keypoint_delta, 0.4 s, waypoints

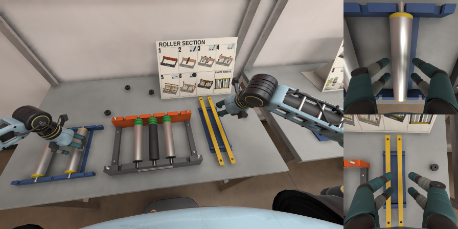R 234 465 355, 0 91 41, 99 -5 11, 30, tips 19 -23 131, 19 23 131, -19 23 131, -19 -23 131. L -415 566 230, 0 100 0, 99 0 12, 45, tips 19 31 131, 19 -31 131, -19 -31 131, -19 31 131. Base. Camera 611, 0 81 58, 100 0 0

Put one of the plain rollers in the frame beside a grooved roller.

R500500499505499501496500500t500499499i500500500m500500500r500500500 L501513499495501500504501501i500500500m500500500r500500500 B500500500
